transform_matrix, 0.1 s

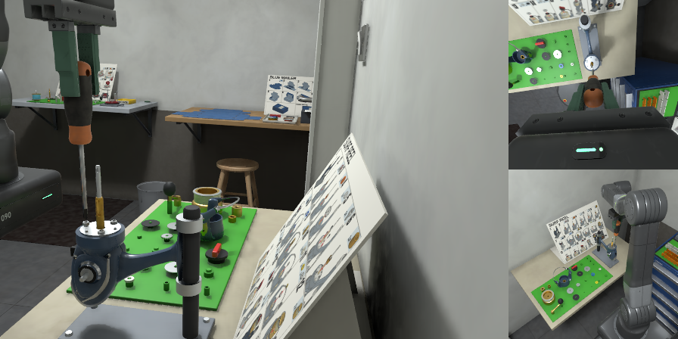R 459 -274 333, 4 -1 -100, -6 -100 1, 31. Base. Camera 747 -768 373, -13 96 -25, 99 15 5
matrix: 0.998 -0.059 0.036 0.459 -0.059 -0.998 -0.008 -0.274 0.036 0.006 -0.999 0.333; gripper: 0.031
base: 0.000 0.000 0.000

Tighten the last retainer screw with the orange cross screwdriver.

matrix: 0.897 0.440 0.035 0.459 0.440 -0.898 0.011 -0.273 0.036 0.005 -0.999 0.334; gripper: 0.001
